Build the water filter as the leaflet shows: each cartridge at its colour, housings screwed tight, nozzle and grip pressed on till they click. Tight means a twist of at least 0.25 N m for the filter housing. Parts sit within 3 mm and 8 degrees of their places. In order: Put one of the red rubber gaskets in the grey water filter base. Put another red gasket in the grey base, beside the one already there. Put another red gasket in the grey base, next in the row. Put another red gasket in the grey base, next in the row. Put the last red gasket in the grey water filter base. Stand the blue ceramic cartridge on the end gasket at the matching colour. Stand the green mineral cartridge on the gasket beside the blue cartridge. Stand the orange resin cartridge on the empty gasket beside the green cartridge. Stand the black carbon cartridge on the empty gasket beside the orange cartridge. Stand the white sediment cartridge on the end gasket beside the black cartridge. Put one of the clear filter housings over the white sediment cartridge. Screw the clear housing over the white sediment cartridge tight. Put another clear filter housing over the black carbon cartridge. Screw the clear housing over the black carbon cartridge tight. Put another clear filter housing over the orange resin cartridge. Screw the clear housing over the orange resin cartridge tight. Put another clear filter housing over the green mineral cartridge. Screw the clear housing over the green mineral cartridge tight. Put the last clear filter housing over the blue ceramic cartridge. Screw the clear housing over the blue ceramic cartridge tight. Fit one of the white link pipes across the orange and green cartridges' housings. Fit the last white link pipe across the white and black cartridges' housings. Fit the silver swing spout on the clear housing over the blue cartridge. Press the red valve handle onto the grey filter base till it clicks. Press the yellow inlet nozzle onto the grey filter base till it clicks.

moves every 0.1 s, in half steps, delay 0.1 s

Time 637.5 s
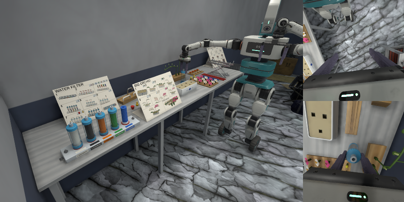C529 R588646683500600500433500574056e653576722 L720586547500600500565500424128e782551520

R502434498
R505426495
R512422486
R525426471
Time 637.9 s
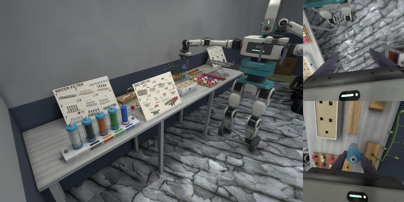C529 R589631682500600500433500574056e652573722 L720586547500600500565500424128e782551520

R537438457
R548452448
R553464441e497486492
R555470437e495486489
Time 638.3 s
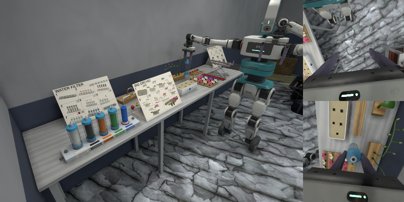C529 R597618672500600501433500574056e652570721 L720586547500600500565500424128e782551520

R555472437e492490485
R557472437e489490479
R557472437
R557470437
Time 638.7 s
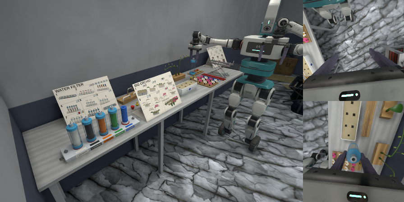C529 R610612658500600501433500574056e650568717 L720586547500600500565500424128e782551520

R555472439
R555472439
R555472439
R549476443e492470465
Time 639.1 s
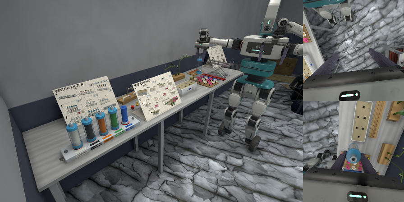C529 R622605644500600500433500574056e647565709 L720586547500600500565500424128e782551520

R544478450e496466468
R535482459e497470474
R528486468e500474480
R516492482
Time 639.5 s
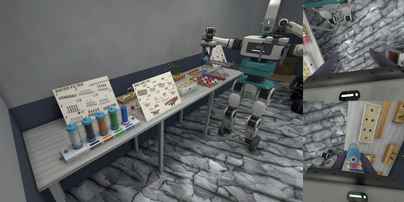C529 R631601634500600501433500574056e646558703 L720586547500600500565500424128e782551520

hold
hold
R500500500
hold
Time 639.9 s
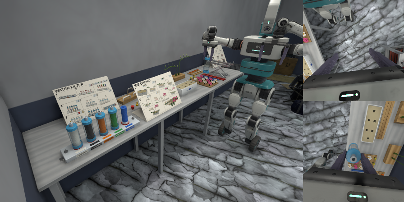C529 R633600632501600500433500574056e646558702 L720586547500600500565500424128e782551520

B502500500
B507500500
B513500500
B518500500
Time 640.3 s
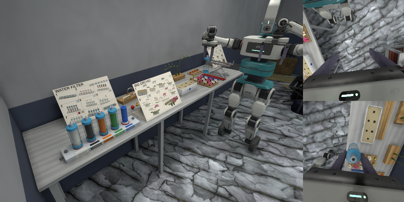C529 R631600630500600500433500574056e644558701 L718586545500600500565500424128e780551518

B522500500
B527500500
B532500500
B537500501
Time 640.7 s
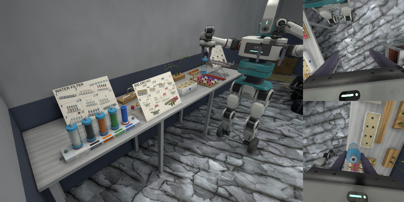C529 R622600623500600500433500574056e635558693 L709586538500600500565500424128e771551510

B541500501
B545500500
B549500500
B553500500
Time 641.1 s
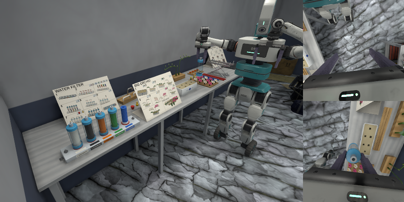C529 R607600609500600500433500574056e620558679 L694586524500600500566500425128e756551497

B556500500
B559500500
B562500501
B564500501
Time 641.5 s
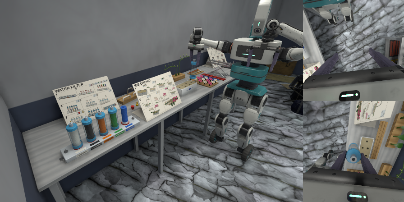C529 R587600592500600500433500574056e600558662 L674586507500600500566500425128e736551480

B566500501
B568500500
B570500500
B572500500
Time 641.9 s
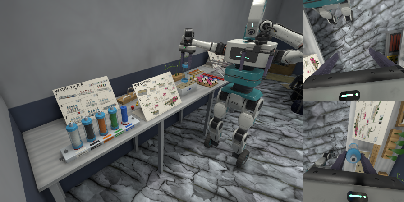C529 R564600572500600500432500574056e577558642 L651586487500600500566500425128e714551460

B572500501
B572500501
B573500500
B573500500
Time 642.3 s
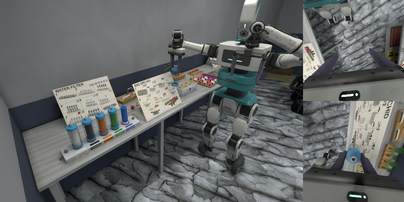C529 R539600550500600500432500574056e553558620 L627586465500600500566500425128e689551439

B572500501
B570500501
B569500500
B568500500
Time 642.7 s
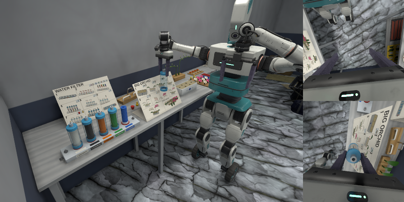C529 R516600529501600500432500574056e529558599 L603586444500600500566500425128e666551418

B566500500
B563500501
B560500501
B558500500
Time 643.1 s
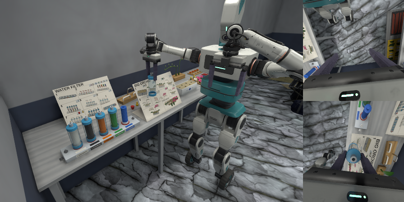C529 R494600509501600500432500573056e507558580 L582586425500600500566500425128e645551399

B555500500
B551500500
B547500500
B543500500
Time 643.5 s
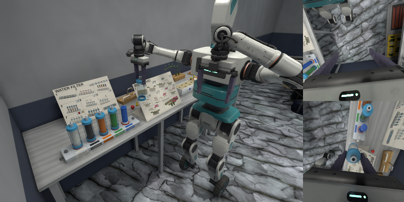C529 R477601494501600500432500573056e490558564 L565586410500600500566500425128e627551383

B538500501
B534500501
B530500500
B525500500
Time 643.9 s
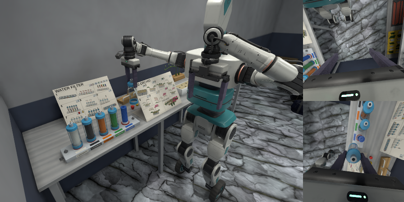C529 R465600483501600500432500573056e478558554 L553586399500600500566500425128e616551373

B520500500
B515500500
B510500500
B505500500
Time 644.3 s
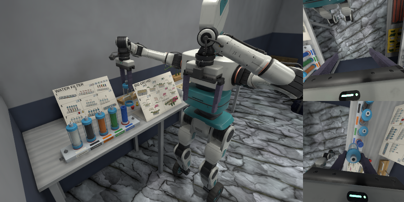C529 R460601479501600500432500573056e473558549 L548586394500600500566500425128e610551368

hold
hold
hold
hold
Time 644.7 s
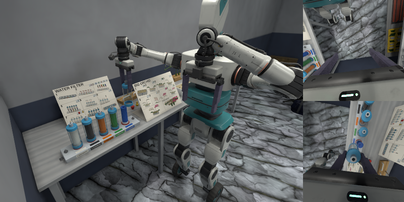C529 R460600479500600500432500573056e473558549 L548586394500600500566500425128e610551368

hold
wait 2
R489500507
R475500513
R464502519500502500500
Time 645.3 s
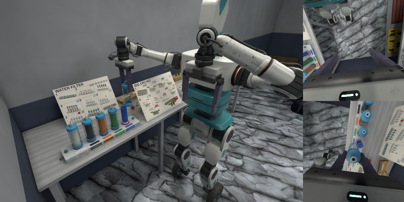C529 R458600480501600500432500573056e473558550 L548586394500600500566500425128e610551368

R460504521
R466506518
R474508515
R483514508
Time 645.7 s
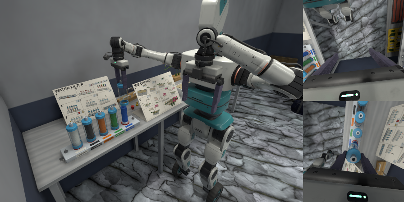C529 R450602484501600500432500574056e473560552 L548586394500600500566500425128e610551368

R494516503
R500510500
hold
hold
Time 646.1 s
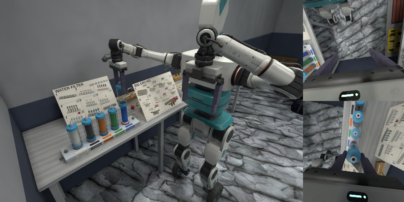C529 R449604484500600500433500574056e473561552 L548586394500600500566500425128e610551368

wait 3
R500500500
hold
hold
R500506502
R502514504
R502522504
R500526500
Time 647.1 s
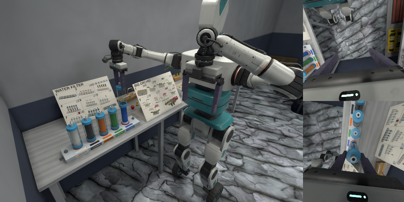C529 R449606485500600500432500574056e473562553 L548586394500600500566500425128e610551368

R500532500
R500536500
R500540500
R498542500
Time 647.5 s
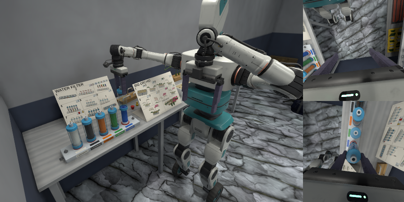C529 R449614485500600500433500574056e473565555 L548586394500600500566500425128e610551368

R498546498
R500548498
R500548500
R500542502
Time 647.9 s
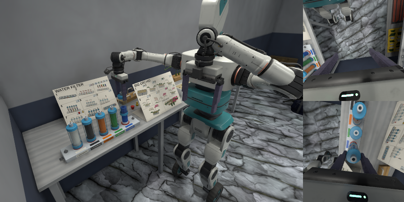C529 R449625485500600501432500574056e473568556 L548586394500600500566500425128e610551368

R500536500
R500532500e500502502
R500528500
R500522500
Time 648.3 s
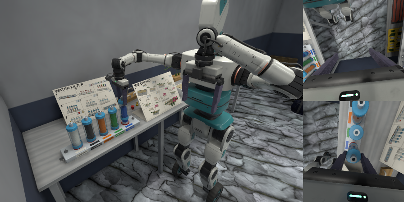C529 R449633485500600500433500574056e473570556 L548586394500600500566500425128e610551368

R502518500
R502512500
R500510500
R500508500
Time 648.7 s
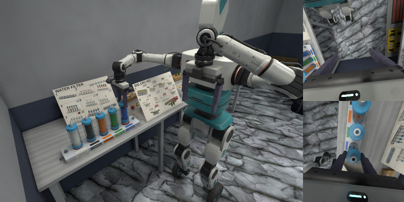C529 R449637485500600500433500574056e473571557 L548586394500600500566500425128e610551368

R500508500
R500508500
hold
R498502502500502500500
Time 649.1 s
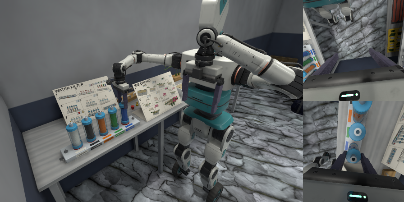C529 R449638485500600500432500574056e473571556 L548586394500600500566500425128e610551368

hold
hold
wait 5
R498502502500514500506
R498502502500526500500
